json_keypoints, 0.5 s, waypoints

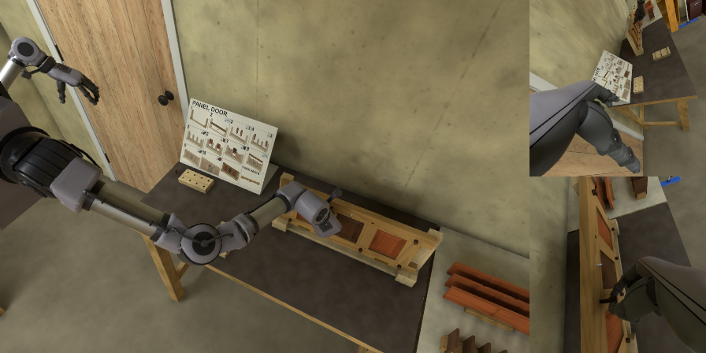R 498 -729 227, 76 28 -59, -23 -73 -65, 1, tips 15 35 124, 21 57 126, 5 45 62, -12 43 56, -28 40 51. L 440 260 373, 0 1 -100, -50 87 1, 96, tips 15 12 123, 26 -105 124, 5 -106 125, -16 -106 122, -40 -102 103. Base. Camera -194 -817 1141, 60 29 -74, 45 -89 2
{"right": {"points": [406.7, -763.5, 297.8, 500.0, -721.9, 234.1, 495.2, -737.1, 220.5], "thumb": [14.8, 35.2, 124.0], "index": [21.3, 57.1, 125.7], "middle": [5.0, 45.1, 62.3], "ring": [-11.8, 43.5, 55.7], "little": [-27.7, 39.9, 51.2]}, "left": {"points": [440.2, 259.1, 493.5, 410.9, 310.2, 373.9, 468.8, 209.7, 373.0], "thumb": [15.0, 12.0, 123.1], "index": [25.9, -105.4, 124.4], "middle": [5.0, -106.2, 125.3], "ring": [-16.1, -106.3, 121.7], "little": [-39.7, -102.0, 103.2]}, "base": [0.0, 0.0, 0.000]}

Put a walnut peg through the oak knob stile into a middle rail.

{"right": {"points": [413.6, -762.8, 298.3, 506.9, -721.6, 234.3, 502.3, -736.1, 221.4], "thumb": [16.8, 43.7, 121.4], "index": [20.3, 49.1, 122.7], "middle": [5.0, 45.1, 63.2], "ring": [-11.6, 42.6, 56.5], "little": [-27.5, 40.0, 51.1]}, "left": {"points": [440.2, 258.3, 494.3, 411.4, 309.8, 374.9, 468.5, 208.9, 373.8]}, "base": [0.3, 0.0, 0.001]}
